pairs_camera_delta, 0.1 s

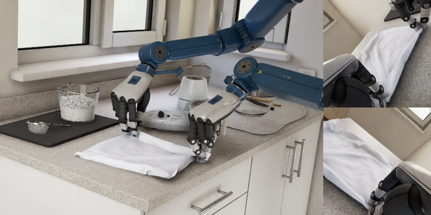R -96 74 1726, -8 97 24, -53 17 -83, 0, tips 21 56 178, 34 72 178, 9 72 179, -15 61 80, -31 59 72. L 126 132 1576, -8 97 24, 92 -2 40, 0, tips 21 -55 178, 34 -71 178, 9 -73 179, -14 -61 79, -31 -60 72. Camera 532, 8 -97 -24

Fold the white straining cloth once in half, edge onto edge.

R: position x=+2 y=+1 z=+3 rotation rx=+0.2 ry=+0.1 rz=-0.2 thumb thumb_x=+1 thumb_y=+15 thumb_z=-5 index index_x=-1 index_y=-4 index_z=-1 middle middle_x=-1 middle_y=-7 middle_z=-4 ring ring_x=+0 ring_y=+0 ring_z=+0 little little_x=+1 little_y=+0 little_z=+0 | L: position x=+2 y=+2 z=+2 rotation rx=+0.2 ry=+0.2 rz=-0.2 thumb thumb_x=+1 thumb_y=-14 thumb_z=-4 index index_x=-2 index_y=+6 index_z=-2 middle middle_x=-1 middle_y=+8 middle_z=-4 ring ring_x=+0 ring_y=+0 ring_z=+0 little little_x=+1 little_y=+0 little_z=+0
